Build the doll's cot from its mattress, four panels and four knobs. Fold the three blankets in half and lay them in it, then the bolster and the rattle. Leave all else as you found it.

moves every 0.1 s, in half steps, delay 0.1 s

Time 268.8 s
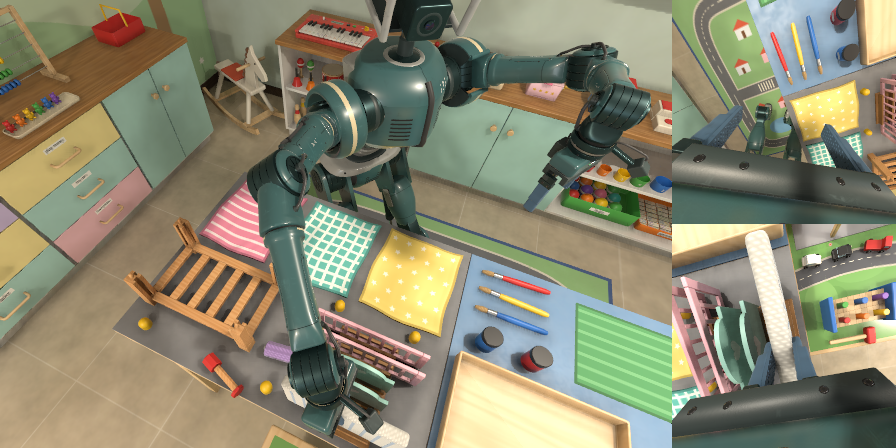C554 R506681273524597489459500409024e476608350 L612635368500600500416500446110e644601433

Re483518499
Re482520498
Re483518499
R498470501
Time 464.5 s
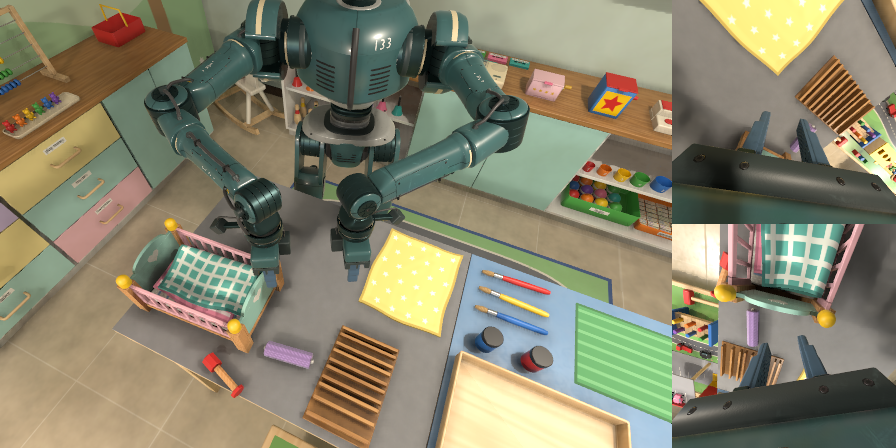C554 R468665335501599490492510599039e418610397 L510665338501599489508489401038e575599379

R535502522500512500504 L536502507502512499504
R568502545502524499507 L570504514502526499508
R586504555502528499500 L590506516503530501500
R586508553504528499504 L590510516504530501504
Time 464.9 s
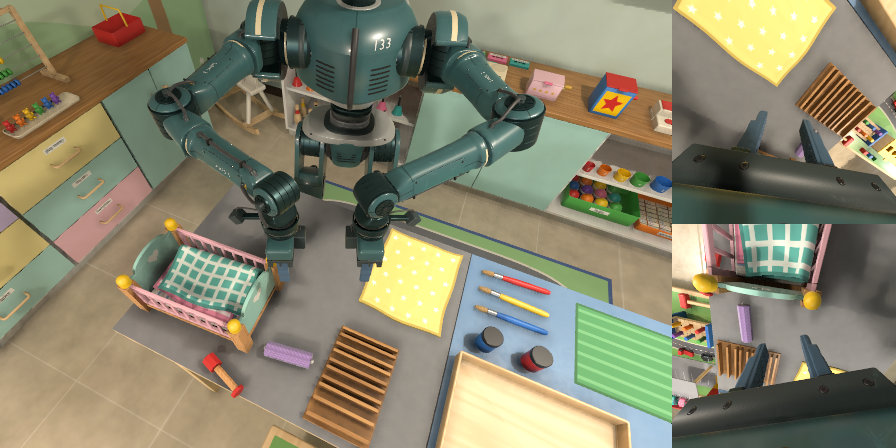C554 R478665341500600490503510599046e420611396 L520666340500600490496490401046e582599380

R585514551504526499500 L587514515504528499500
R586514549504524501500e552504480 L585516513504526499500
R589516546504522499500e557504481 L587520513504522499500
R590518541504520499504 L587522513506520498504
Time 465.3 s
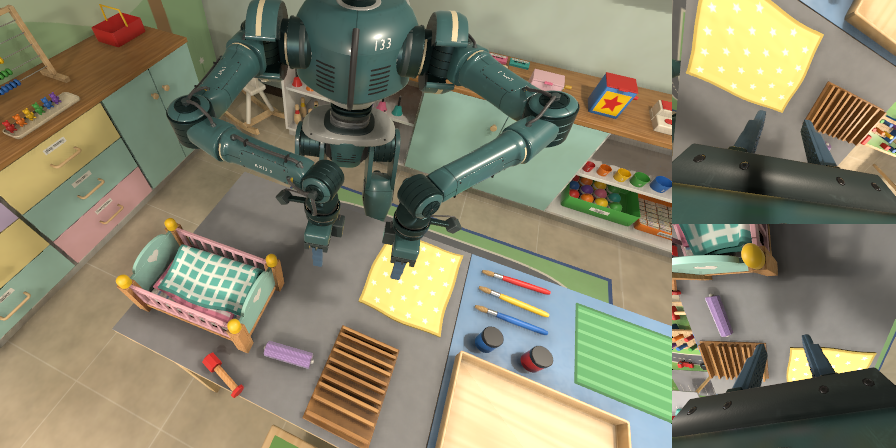C554 R496668352498600493521507597050e429613392 L538669343498600493476493403050e600600385

R589526537504518499500 L584526512506516498500
R587530534504516499500 L582532510506514498500
R586538528506514498500 L579542509506512498500
R584544524505512496503 L575548508504510499503
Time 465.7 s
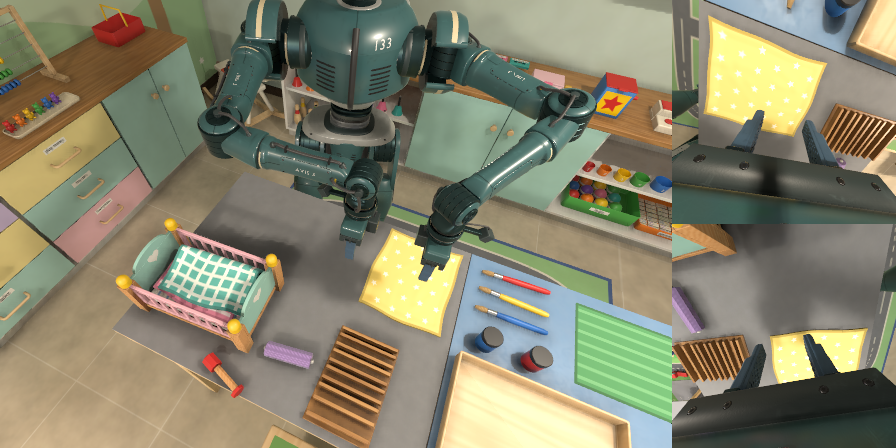C554 R517675360498600497535504594054e448617389 L558676346499600497464497407054e615604393

R581554521503510497500 L570556506503508497500e529516522
R573562517503508497500e571530505 L563562506503508497500
R564570514504508499500 L553568501504508499500
R554580511502506499500 L542576500502506499500
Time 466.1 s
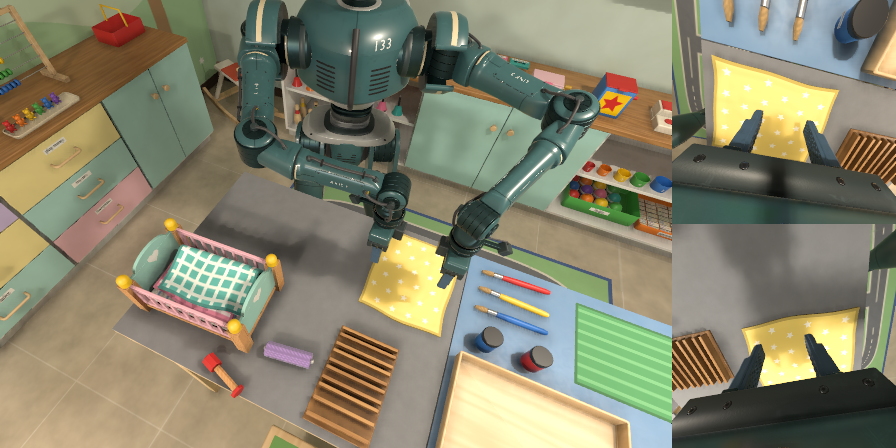C554 R531686364500600500541500591057e460623389 L570687347500600500459500409057e620607397

R538588506499504498500 L529582499500504500500
R522588503 L519580500
R511556501498502501500 L508550499500502500500
L502518499
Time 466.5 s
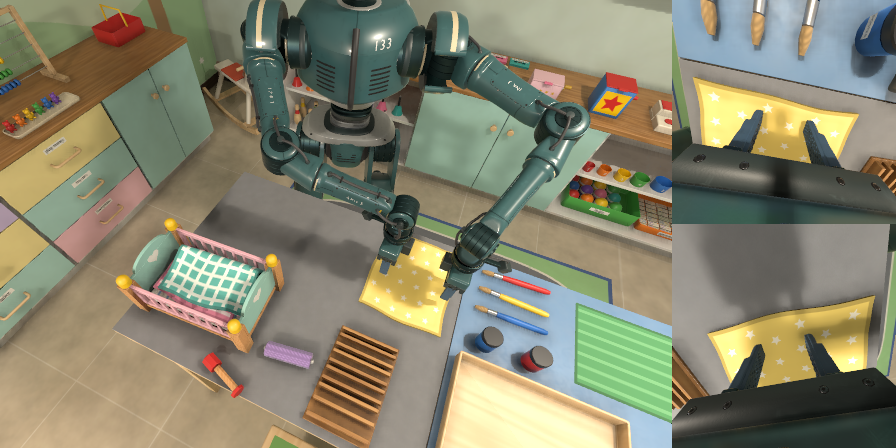C554 R539704365500600500544500590057e471632393 L576704347500600501456500410057e620615397

R500500500
hold
hold
hold
R499510503 L499508503
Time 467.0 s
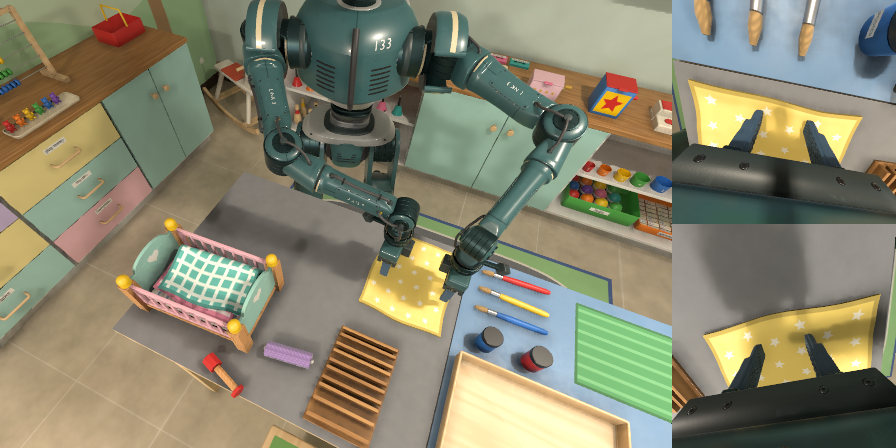C554 R539704365499600500544500590057e472633394 L576705347500600500456500410057e620616397

R497520503 L497518503
R496524501 L497526503
R496522501 L496524501
R497522503 L499522503
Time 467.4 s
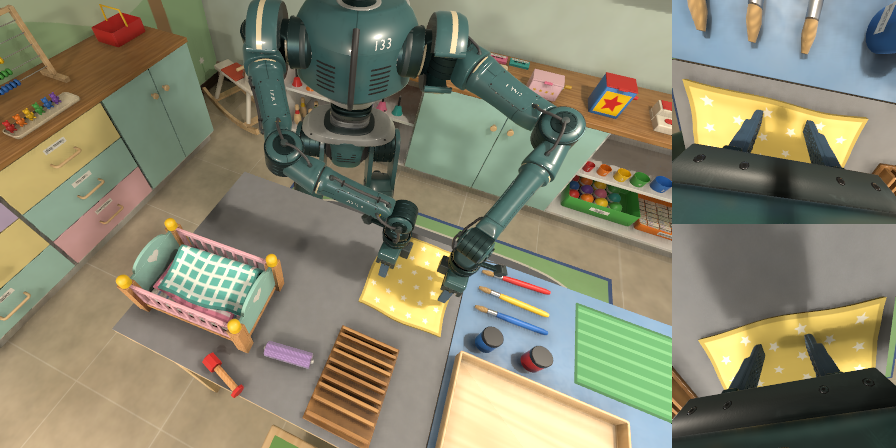C554 R538708365499600500544500590057e472635395 L575708347500600500456500410057e619617397

R497522503 L499522503
R498514501 L498514501
hold
hold
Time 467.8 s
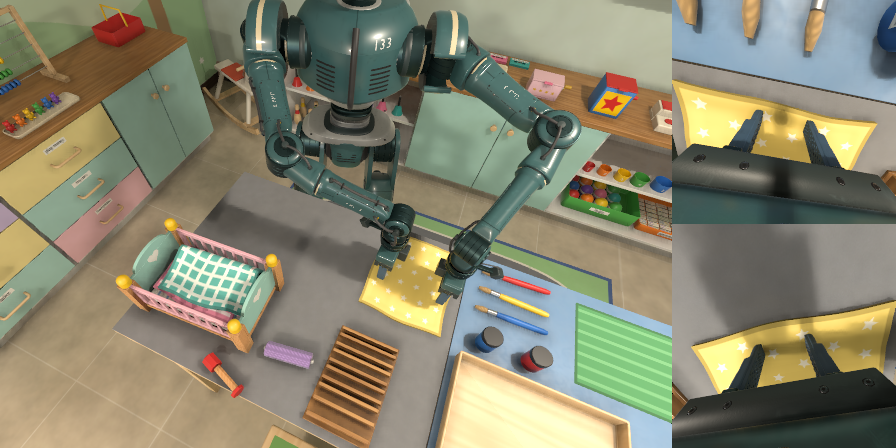C554 R538711366500600499544501590057e472637396 L575711347500600500456500410057e618619396

R500506500502500499490 L498508501500500500490
hold
R500506500500500500500 L499506503
hold
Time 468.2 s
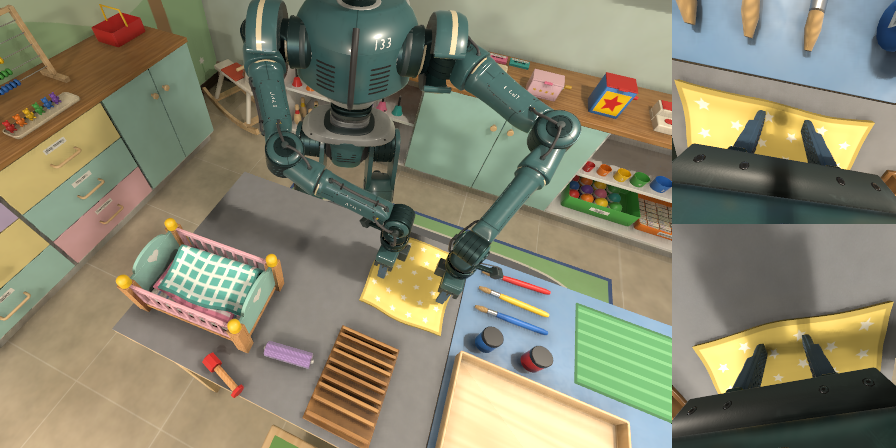C554 R538711366500600500544500590048e472637396 L575711347500600500456500410049e618619396

R497506499500500500490 L501506502500500500490
hold
L500506500
hold
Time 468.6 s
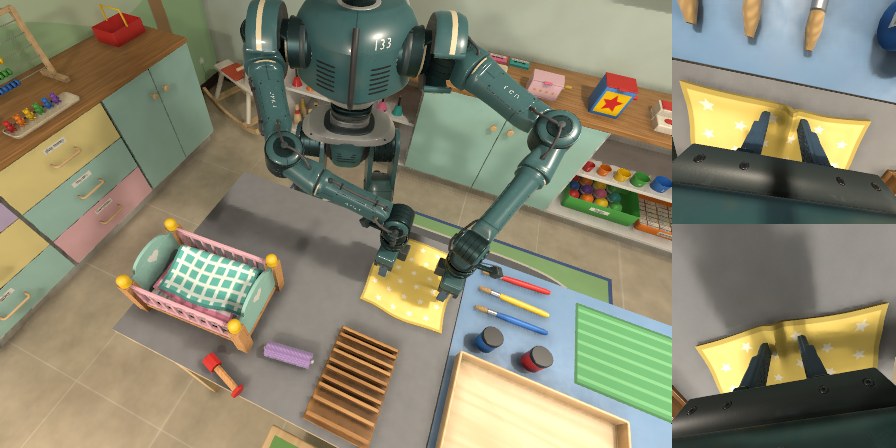C554 R538711366501600500544500590039e472637396 L575711348500600499456500410040e618619396

R497506499501500502490 L500506500503500501490
hold
L500508500500500500497
hold
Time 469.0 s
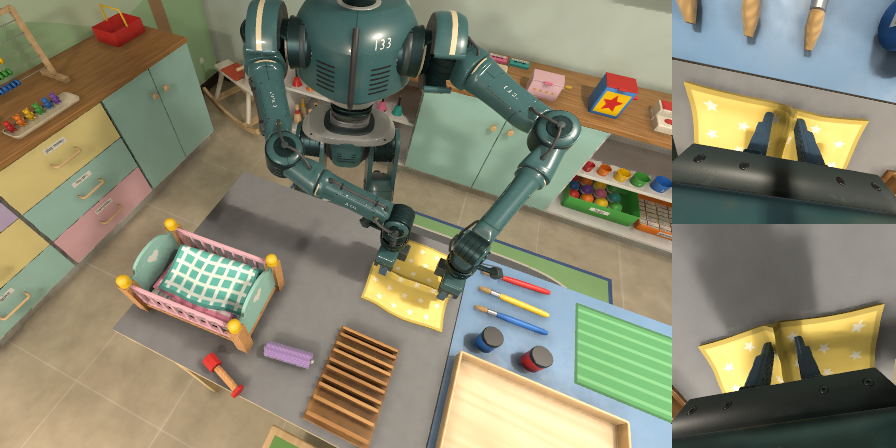C554 R538711366500600500544500590030e472637396 L575711347500600500456500410029e618619396

R500506500500500500490 L501506502500500500490
hold
hold
R497506499500500500497
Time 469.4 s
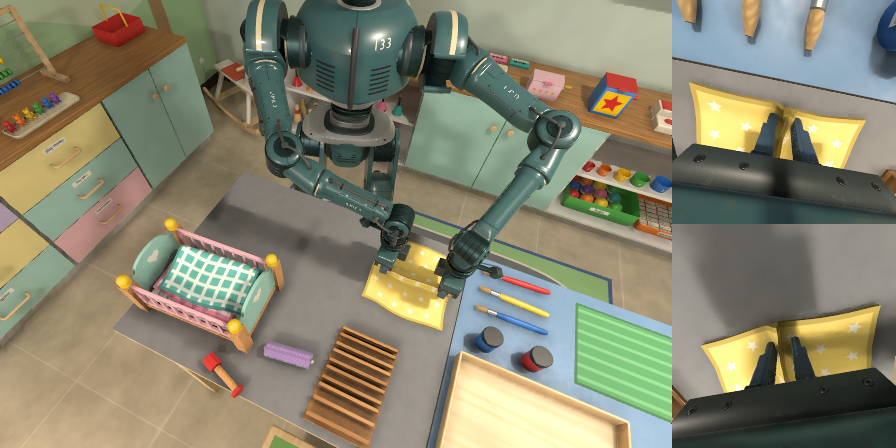C554 R538711366500600500544500590021e472637396 L575711347500600499456500410021e618619396

R497506499500500500490 L500506500502500499490
hold
R500506500501502502496
hold
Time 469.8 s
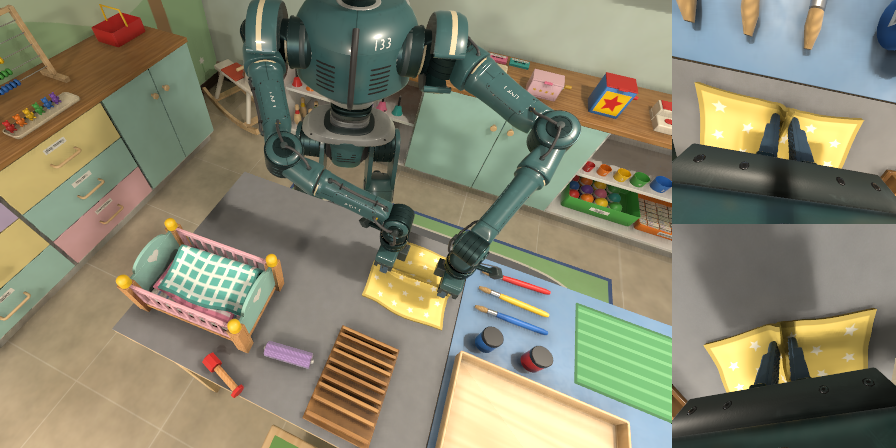C554 R538711366500600500544500590013e472637396 L575711347500600500456500410013e618619396

R500506500500500500494 L503508501500500500493
R500506500500500500494 L503508501500500500493
hold
hold
L503508503502502499500
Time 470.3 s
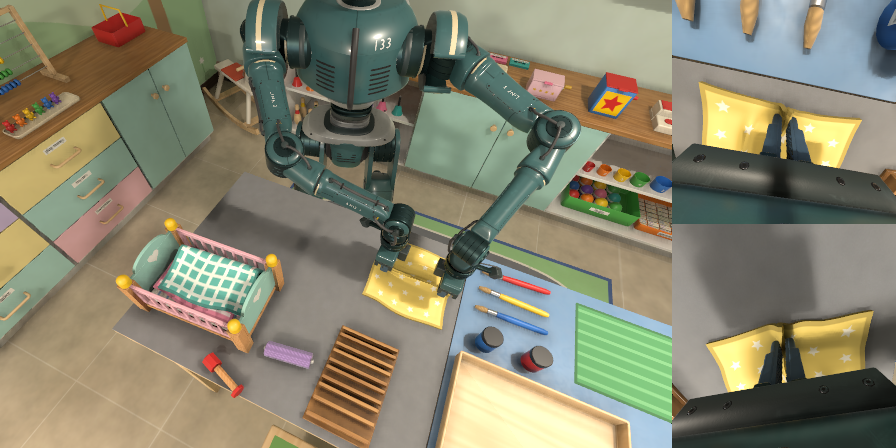C554 R538711366500600500544500590007e472637396 L575711347500600499456499410008e618619396

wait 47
R499480498e493482492 L503480501
R501454497 L503454501
R501438497 L501438497
R500436500 L500434500
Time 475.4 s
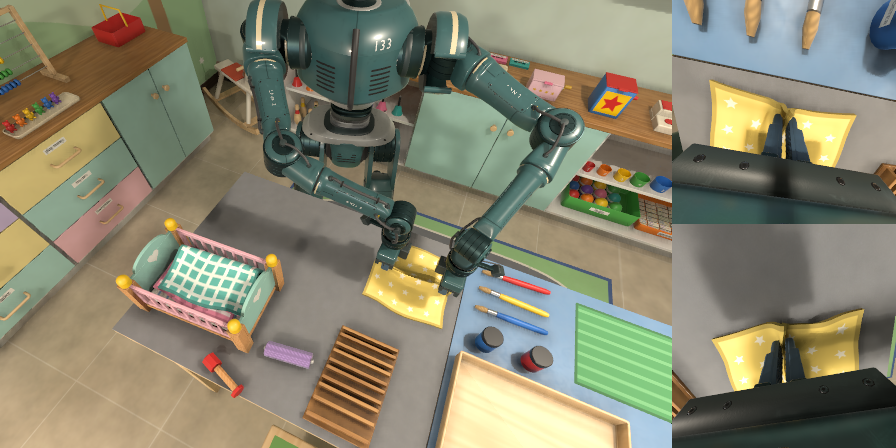C554 R538707366500600500544500590007e471634394 L575707347500600500456500410007e619617397

R497436499 L500434500e510464505
R497436497498500501500 L500436500498498501500
R497436499 L500436500
R497436499498498501500e492460490 L500436500498498501500
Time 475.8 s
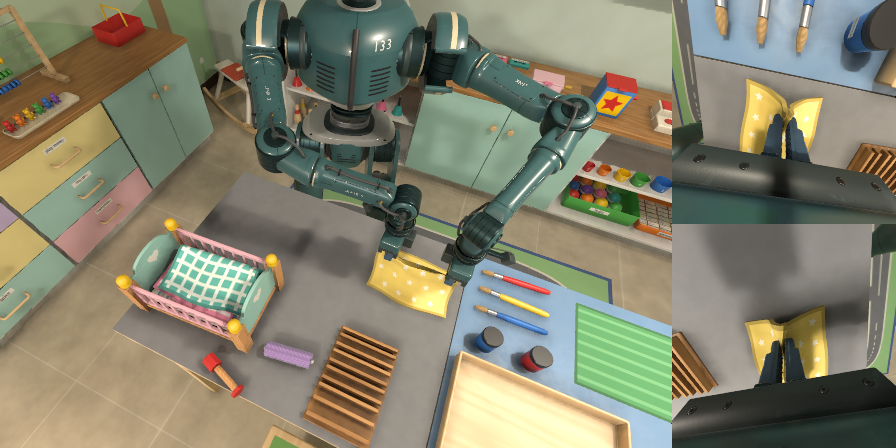C554 R538691365500600499544501590007e468626391 L574691348499600499457499410007e623609400

R496436499499498503500 L498438501498498501500
R495438497497498503500 L496438499496498501500
R489440499496496501500 L491438503496498501500
R481440500496494501500 L485440507496496501500
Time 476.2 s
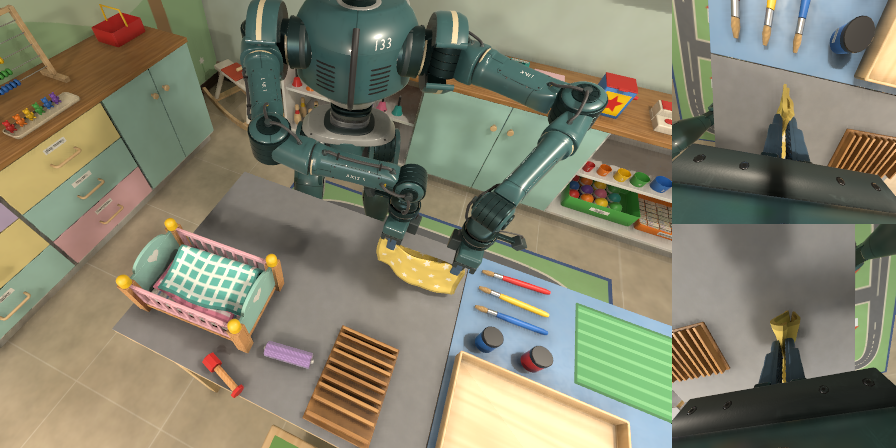C554 R537679365499600497543503590007e467620390 L574679348498600497458497409007e625605401

R471444501496494501500 L474446511496492501500
R461450505497492503500 L467450513496490501500
R458454506497490503500 L462454517496490501500
R453458505497490503500 L458456519496490501500
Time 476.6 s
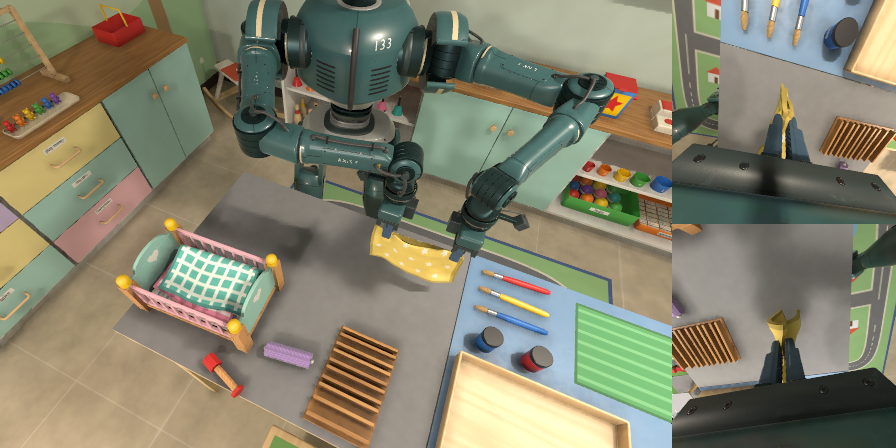C554 R531667366498600494538507592006e460614388 L569667350497600494462493408007e625601403

R451460504496488501500 L456460519496490501500
R449462505496488501500 L455462522496488501500
R448464503494488502500e448474503 L453464522496488501500
R446464503497488503500e449472507 L450466521494488502500e490488491
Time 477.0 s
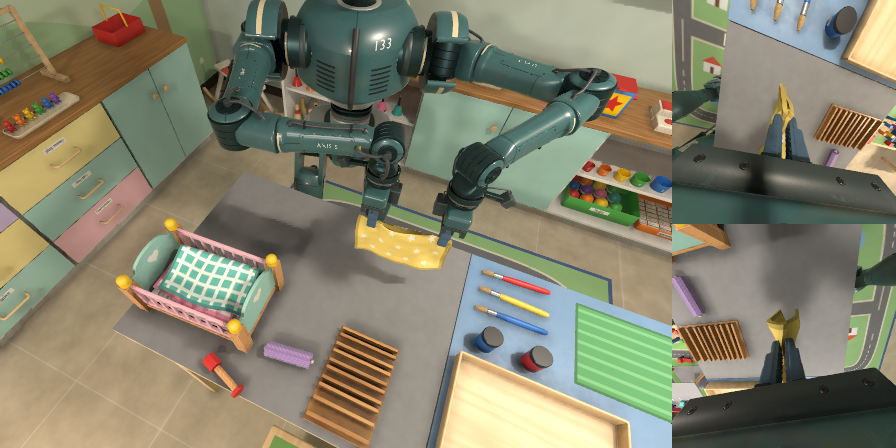C554 R521658367498600490530510595006e449609388 L560658354497600491470490405007e623597401

R446466502497486503500 L450466519494486502500e476474485
R446470502496486501500 L450470519496486501500
R443472500496486501500 L448470520498486501500
R441474501496486501500 L446474521498486501500
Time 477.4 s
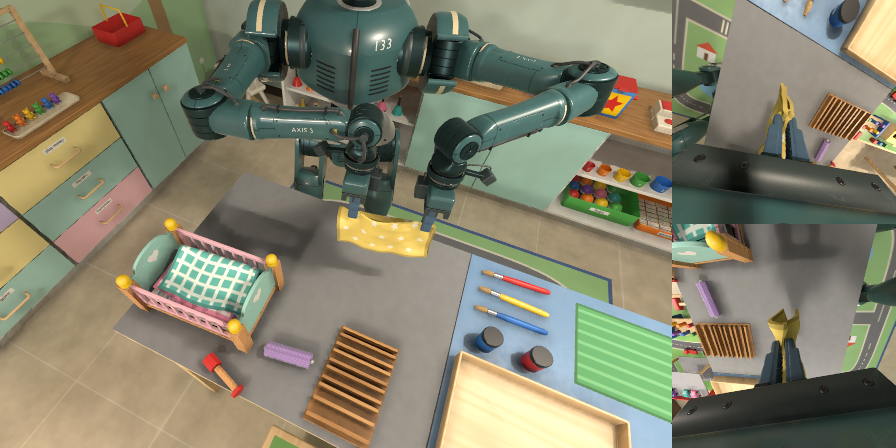C554 R509651367497599487521514597006e438604390 L549651359497599487479486403007e618592398

R441476499496486501500 L445476519496486501500
R441478499498486501500 L443480519496486501500
R440482497498486501500 L444484521498484501500
R442484498496486501500 L448486520497486499500
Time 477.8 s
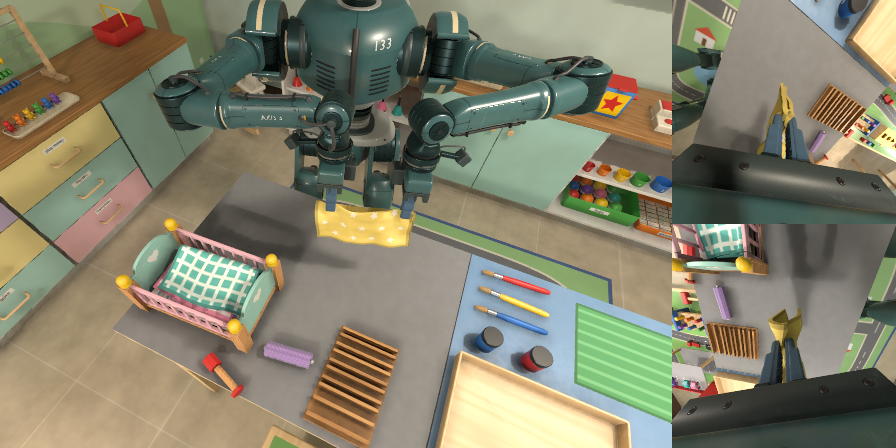C554 R497646367499599484511516598006e426603394 L537646363498599484490484402007e610588393

R462490500499490503500 L466490512498492501500
hold
L502502499500498500500
hold
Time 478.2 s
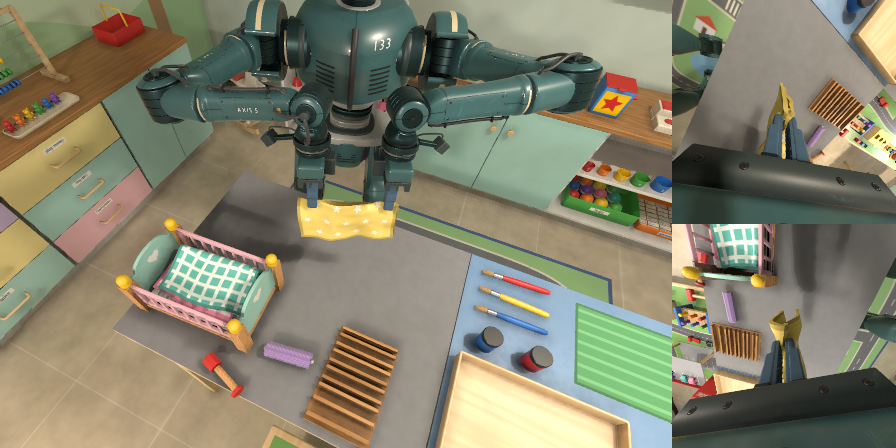C554 R489643367499599483503517598006e418602397 L529644366499599483496483402007e604586390

hold
hold
hold
B500500495
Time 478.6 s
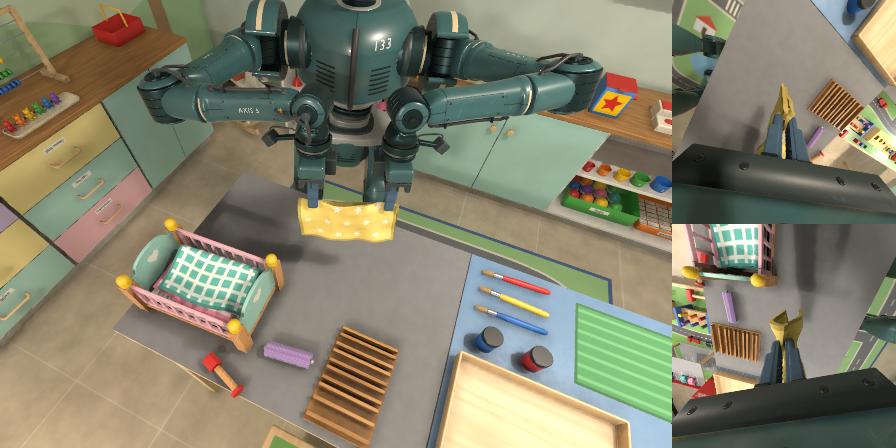C554 R489644367499599483504517598006e419602397 L530644366500598483497483402007e603586390

B500500484
B500500468
R497500499 B500500453
B500500441
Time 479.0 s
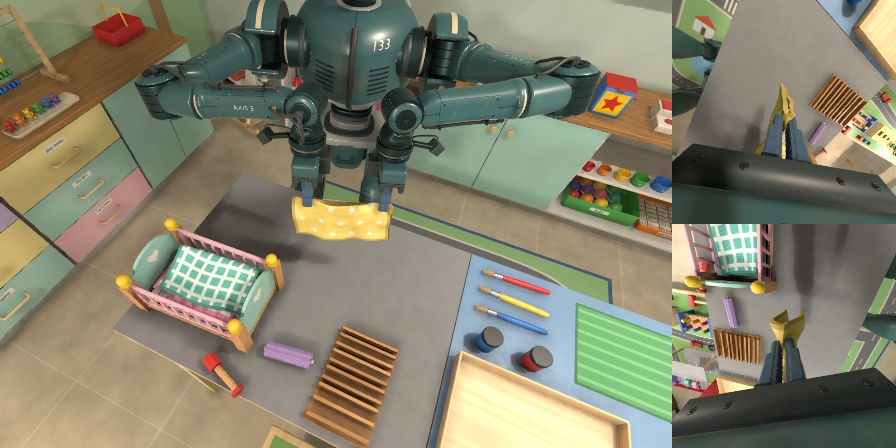C554 R484644368498599483508517598006e415602402 L525644365499599483492483402007e600586386

B500500434
B500500429
B500499429
B500499432
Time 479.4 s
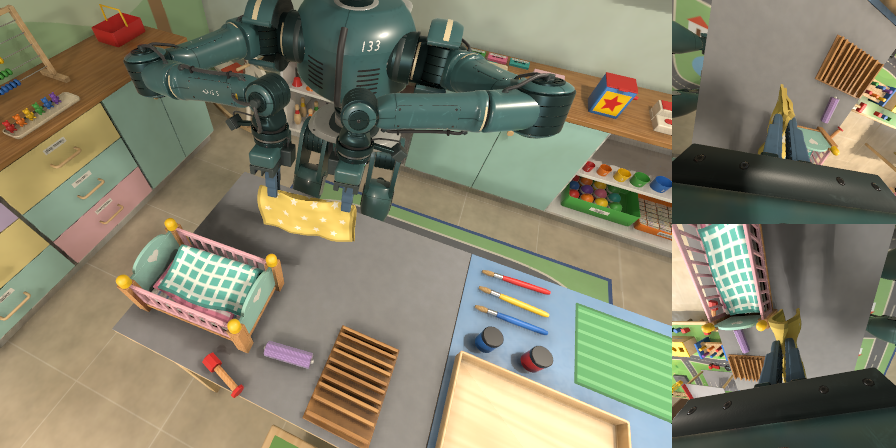C554 R465644375495599484526517595006e404602421 L504644365496599483474483405007e581586371

B500500440
B500500451
B500500466
B500500482
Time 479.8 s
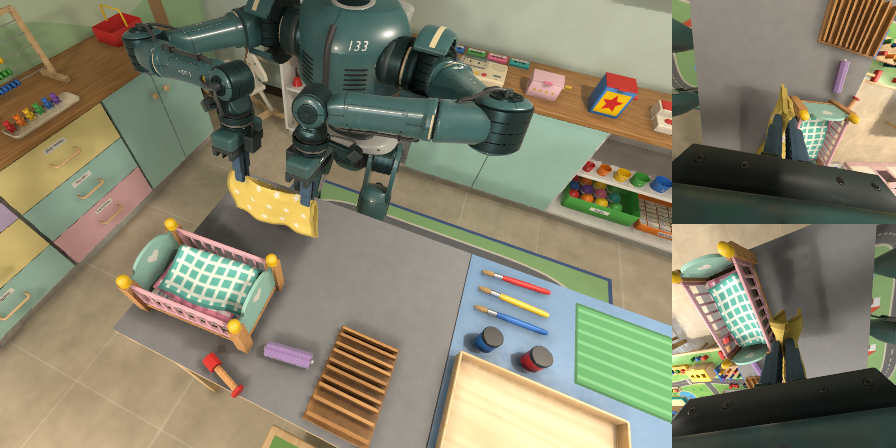C554 R448644386492599485543517589006e396602442 L484644368493599484457483411006e562586360

hold
hold
hold
hold
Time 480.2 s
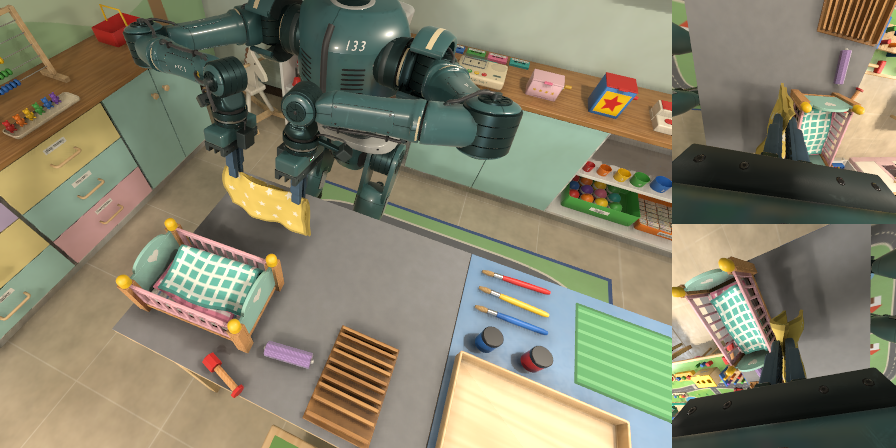C554 R445644388492599485546517587006e395602446 L481644369492598485454483413006e558586359

hold
hold
hold
R500500500
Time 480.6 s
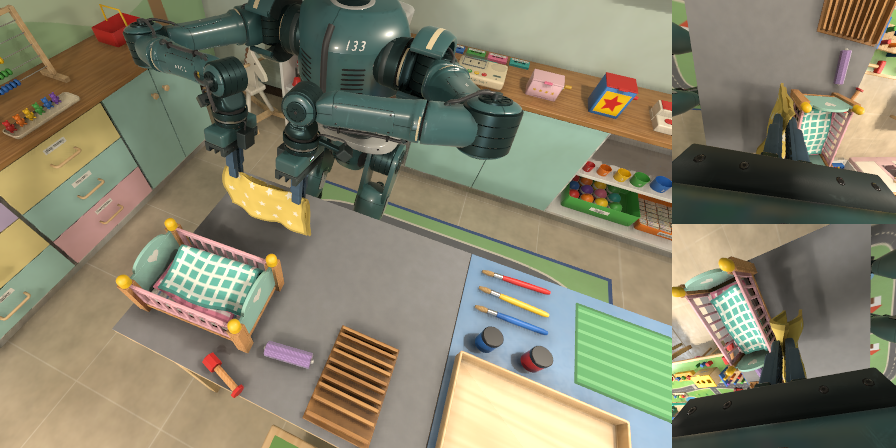C554 R445644388492599485546517587006e395602446 L481644369492598485455483413006e558586359

R498500501 L498500501
R481498500498498501500 L482498502498498501500
R459498497496496501500 L461496503496496501500
R446498495496494501500 L449496500496494501500
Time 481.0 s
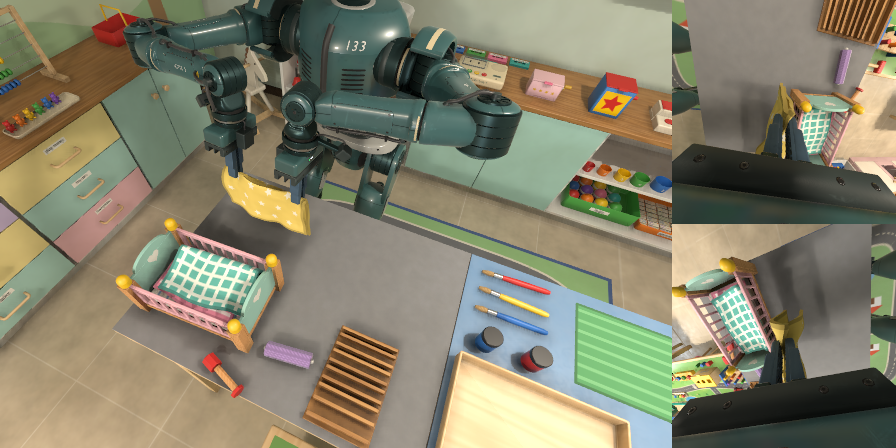C554 R444643388491598485545518588006e394602447 L480644369492598484455482412006e557585359

R442496492497494503500 L446496497496494501500
R444496485495496504500 L448496490494494502500
R447496480494496502500 L451498485495496504500
R450498477494494502500 L452498478495496504500
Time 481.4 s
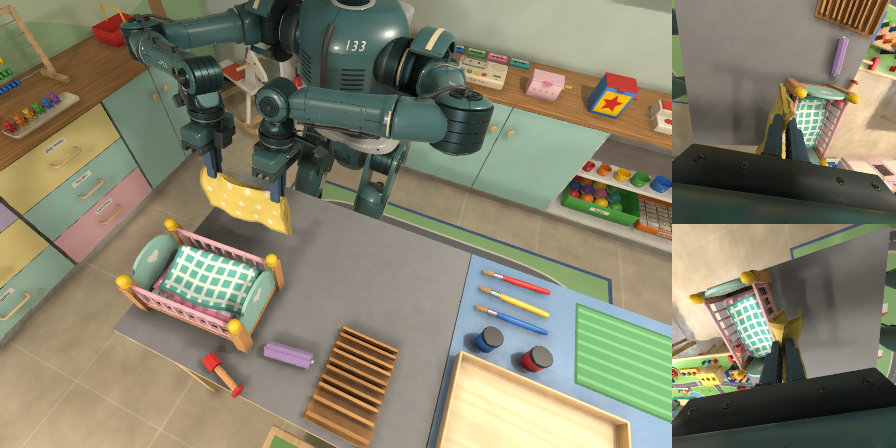C554 R432643386491598481541521589006e390603453 L469643369492598481459479411006e546584360

R452498470495494504500 L454498471494496502500
R458500464495496504500 L461500465494494502500
R461500458494496502500 L464502462494494502500
R464500457494496502500 L467500458494496502500
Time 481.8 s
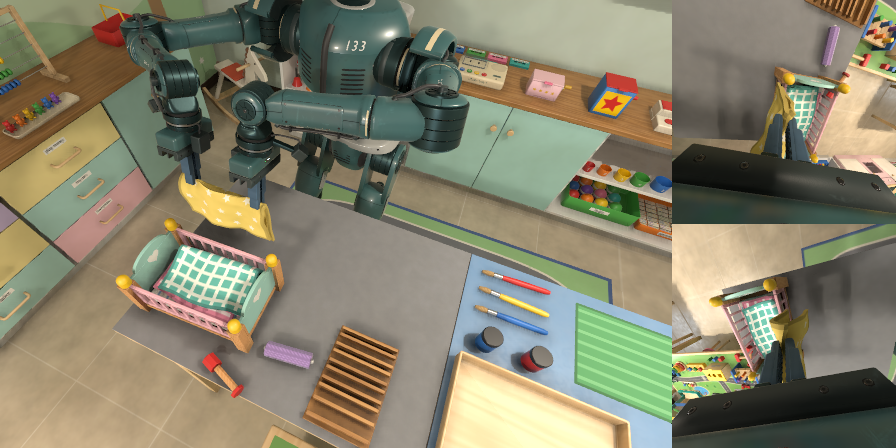C554 R422642380490597477537525589006e389604455 L459643363491597477463475410006e538585361

R466500457494496502500 L468500456494498502500
R469500453495498504500 L473500452494498502500
R471500451495500504500 L475500451492498503500
R473502450495500504500e515494476 L476502449492500503500
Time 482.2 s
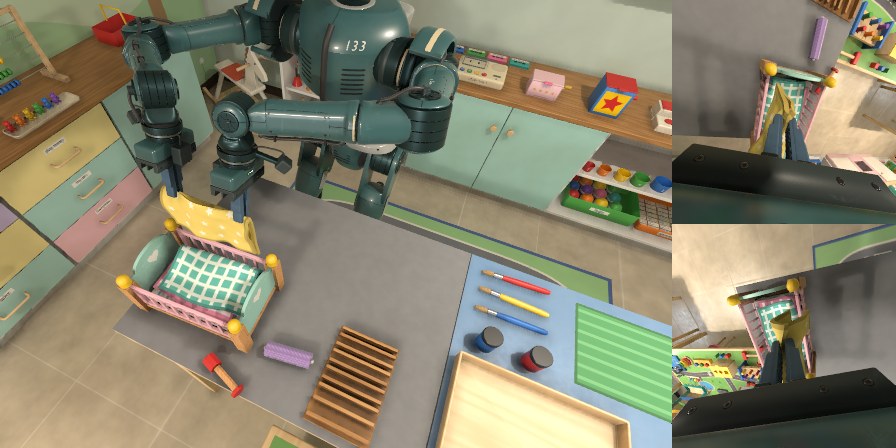C554 R415642370490596474535528589006e391605452 L452643354490596474465472411006e532587362

R473502450494500502500e514494480 L479504450494500502500
R474504450492500503500 L478504448494500502500
R476506449493500504500 L481506450494500502500
R474504450495500504500 L481506450492500503500
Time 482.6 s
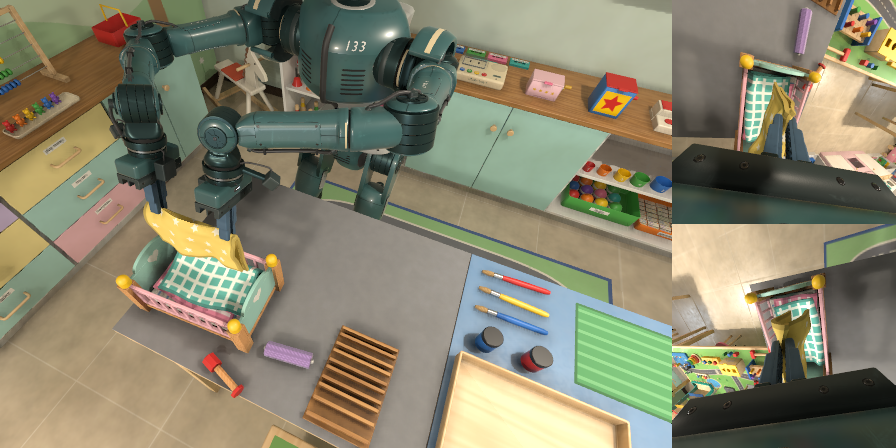C554 R410643359489595470534532588006e394604446 L447643343489595470466468412006e528589363

R477508451494500502500 L481510450
R478514453494500502500 L481516451494500502500
R478520455495500504500 L485524455
R481528458 L487532460496500501500
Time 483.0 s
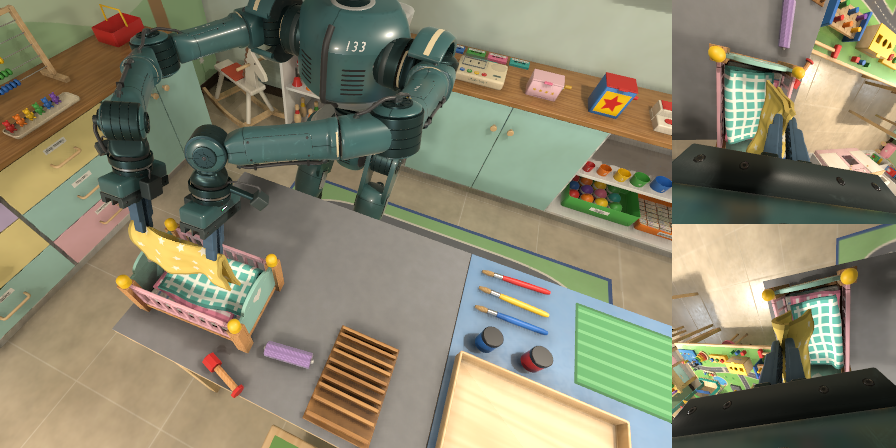C554 R405645349488594467534535587006e399605440 L442645333487593467467464413006e523592365

R483536462 L489536461
R484542465 L490540465
R485544469 L490542465
R486544471 L492544469497500499500
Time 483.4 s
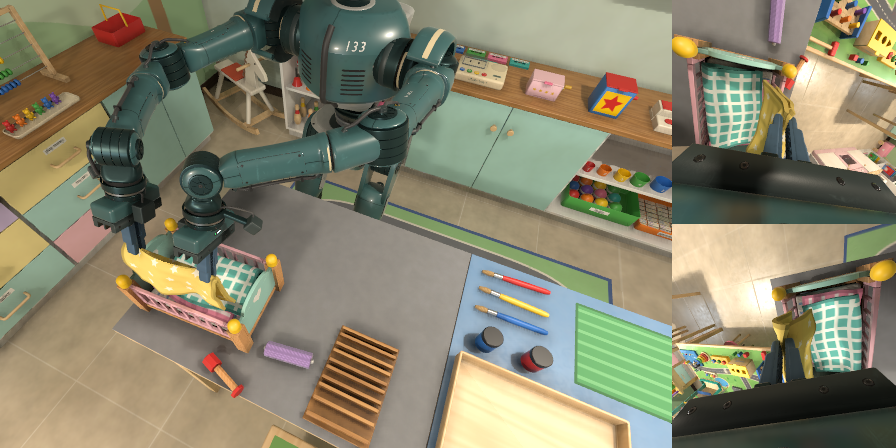C554 R402652340487593466533537587006e406608433 L439653325486593466467463413006e519598366

R489544474 L493544473
R492530484 L498532482
R496514493
L503502497
